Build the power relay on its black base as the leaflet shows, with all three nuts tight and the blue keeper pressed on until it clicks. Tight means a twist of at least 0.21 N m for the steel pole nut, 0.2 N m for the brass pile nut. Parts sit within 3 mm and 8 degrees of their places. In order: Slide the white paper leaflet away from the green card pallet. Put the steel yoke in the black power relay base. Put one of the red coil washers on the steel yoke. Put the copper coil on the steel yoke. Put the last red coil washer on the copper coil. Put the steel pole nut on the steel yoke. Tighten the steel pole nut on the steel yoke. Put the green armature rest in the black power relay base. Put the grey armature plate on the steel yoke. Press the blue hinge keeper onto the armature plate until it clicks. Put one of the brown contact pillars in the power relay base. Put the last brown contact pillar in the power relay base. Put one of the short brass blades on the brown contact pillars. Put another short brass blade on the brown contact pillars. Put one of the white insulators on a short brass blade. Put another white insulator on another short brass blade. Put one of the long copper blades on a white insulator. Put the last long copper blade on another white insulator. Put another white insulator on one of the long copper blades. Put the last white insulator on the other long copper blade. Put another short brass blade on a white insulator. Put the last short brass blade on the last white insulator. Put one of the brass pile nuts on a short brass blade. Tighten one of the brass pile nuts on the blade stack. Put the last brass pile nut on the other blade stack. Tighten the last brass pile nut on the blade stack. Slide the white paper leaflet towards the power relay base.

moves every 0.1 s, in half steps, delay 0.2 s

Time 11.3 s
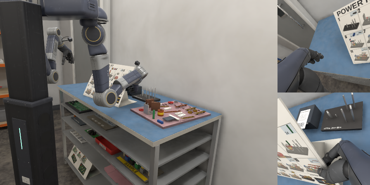C514 R478575574419543539557550565000t515538624i524550625m506551624r490540561l479540555e461565476 L369539609500600500475500403096t515512623i521394624m504394625r487393622l472396602e359556552

R469498527r500501497l500501498
R466498532
R464498533
R466498532r500501499l500501499e520496507
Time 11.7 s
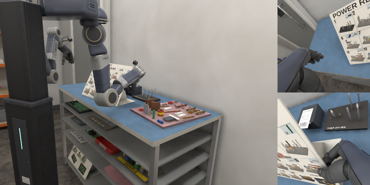C514 R472575580418543538557550565000t515538624i524550625m506551624r490541557l478541552e463565477 L369539610500600500475500403096t515512623i521394624m504394625r487393622l472396602e359556552

R466498532e521496509
R466498532e519496512
R464498533r499501499
R468498529
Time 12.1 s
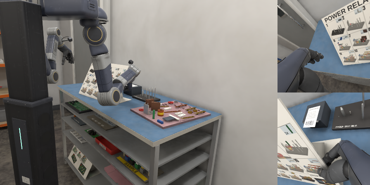C514 R465575588418543538557550565000t515538624i524550625m506551624r490542557l478541551e467564479 L369539609500600500475500403096t515512623i521394624m504394625r487393622l472396602e359556552

R473496525
R481496515
hold
R498498499
